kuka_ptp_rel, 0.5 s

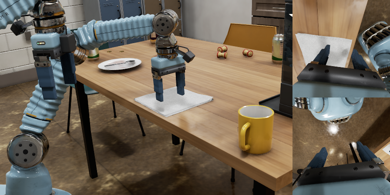R joints -60 18 -5 64 -11 114 51, 313 13 207, 0 0 -100, 0 100 0, 94. L joints 22 17 27 70 -28 96 135, 501 352 61, 0 0 -100, -73 -68 0, 70. Torso joints 238. Camera 680 -667 439, -23 91 -35, 97 21 -8

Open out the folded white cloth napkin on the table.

L: PTP_REL {A1 -0.49, A2 0.03, A3 -0.05, A4 1.06, A5 -0.12, A6 -0.71, A7 1.93}
